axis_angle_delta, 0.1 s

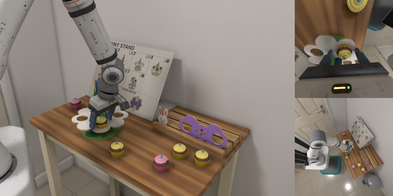R 419 177 75, -15 31 -94, -90 -43 0, 73. Base. Camera 210 -640 553, 40 81 -42, 90 -44 0

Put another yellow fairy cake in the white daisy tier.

position: -0.1 -0.1 3.1; rotation: 0.08 -0.98 -0.18 0.1
base: 0.0 0.0 0.0
